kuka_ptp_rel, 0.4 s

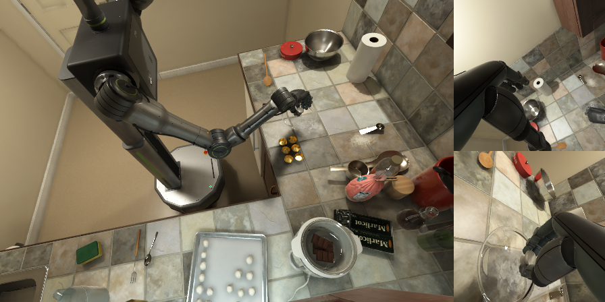R joints 36 9 87 30 -78 -52, 774 -172 114, 36 -12 -93, 50 86 8, 20, tips 18 37 147, 25 72 148, 5 78 150, -15 71 145, -33 73 130. L joints 125 9 29 14 -113 25, 709 -23 804, 0 0 -100, -100 0 0, 114, tips 18 13 147, 25 -124 148, 5 -124 149, -15 -125 145, -33 -123 122. Torso joints 897. Camera 421 -823 992, -3 50 -86, 98 -16 -13

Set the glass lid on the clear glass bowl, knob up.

R: PTP_REL {A1 -2.89, A2 8.94, A3 9.05, A4 0.68, A5 -3.46, A6 12.33}
R: GRIP(5.7)
L: PTP_REL {A1 -0.08, A2 0.04, A3 0.19, A4 0.01, A5 -0.11, A6 0.00}
